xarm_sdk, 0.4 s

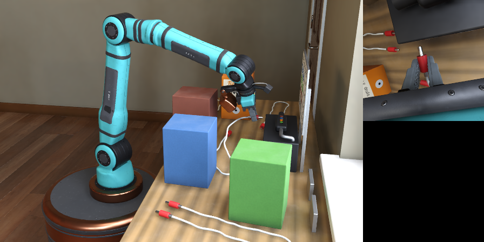R 663 -287 116, 31 26 -92, -19 -92 -33, 16. Base. Camera 348 -1824 717, 2 93 -37, 100 -3 -2
arm.set_servo_cartesian([663.4, -287.0, 115.6, -160.3, -13.6, -16.6])
arm.set_gripper_position(126)
base.move(0.0, 0.0, 0.0)

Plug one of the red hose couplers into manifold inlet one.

arm.set_servo_cartesian([665.3, -283.5, 53.3, -159.6, -13.4, -19.2])
arm.set_gripper_position(0)
